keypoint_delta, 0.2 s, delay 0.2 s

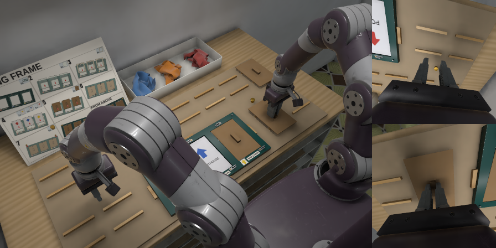R 306 808 705, 0 100 -1, -81 0 -58, 13. L -240 737 360, 1 100 0, -81 0 -59, 30. Base. Camera 849, -1 78 63, 100 2 0

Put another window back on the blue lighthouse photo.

R478472485489499492511499507 L500500500 B500500500
